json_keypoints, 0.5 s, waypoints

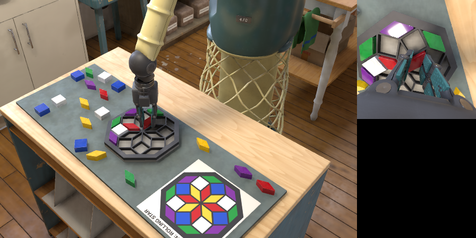R 682 -220 54, 0 1 -100, -30 95 1, 26. Base. Camera 1649 229 987, -71 -25 -66, -32 95 -1
{"arm": {"points": [681.8, -220.3, 174.2, 688.5, -241.7, 54.0, 674.5, -197.5, 54.3]}, "base": [0.0, 0.0, 0.000]}

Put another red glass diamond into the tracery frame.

{"arm": {"points": [682.0, -220.5, 173.8, 691.1, -249.0, 53.6, 672.4, -190.5, 54.0]}, "base": [0.2, 0.0, 0.000]}
